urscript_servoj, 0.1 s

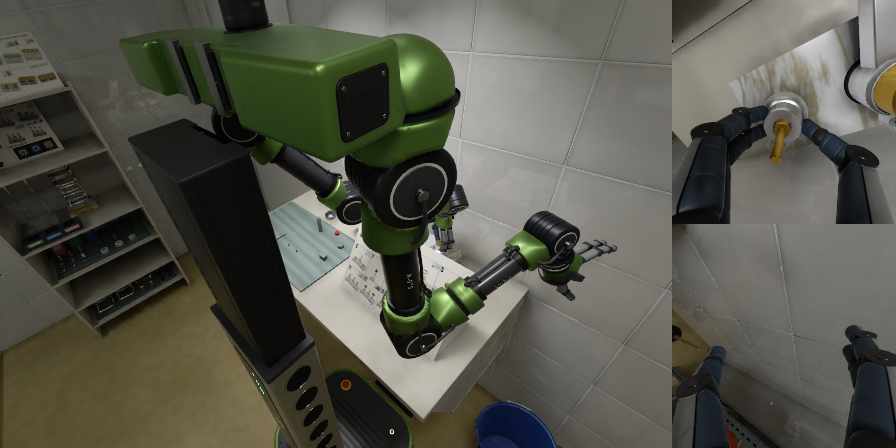R joints 24 -1 120 -6 -99 -5, 539 -437 294, 78 -37 -50, 51 -9 86, 126, tips 0 -75 146, 12 74 147, -12 74 147. L joints -29 31 52 -34 -83 -88, 597 -12 101, -6 -9 -99, 51 85 -10, 33, tips 0 26 145, 12 -25 146, -12 -24 146. Torso joints 770. Base. Camera -224 -472 939, 48 63 -61, 73 -67 -12
servoj([0.4121, -0.0246, 2.0997, -0.0995, -1.7251, -0.0934]) # right
rq_move(0) # right
set_thumb([0.000, -0.075, 0.146]) # right
set_index([0.012, 0.074, 0.147]) # right
set_middle([-0.012, 0.074, 0.147]) # right
servoj([-0.5073, 0.5440, 0.9055, -0.5999, -1.4534, -1.5293]) # left
rq_move(189) # left
set_thumb([0.000, 0.026, 0.145]) # left
set_index([0.012, -0.025, 0.146]) # left
set_middle([-0.012, -0.024, 0.146]) # left
set_torso([0.770])
set_base([0.000, 0.000, 0.0000])

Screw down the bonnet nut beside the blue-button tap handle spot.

servoj([0.4120, -0.0249, 2.1005, -0.0996, -1.7254, -0.0933]) # right
servoj([-0.4890, 0.4207, 1.1002, -0.4868, -1.1262, -2.1853]) # left
rq_move(219) # left
set_thumb([0.000, 0.012, 0.140]) # left
set_index([0.012, -0.011, 0.143]) # left
set_middle([-0.012, -0.012, 0.143]) # left
set_base([0.000, 0.000, -0.0003])
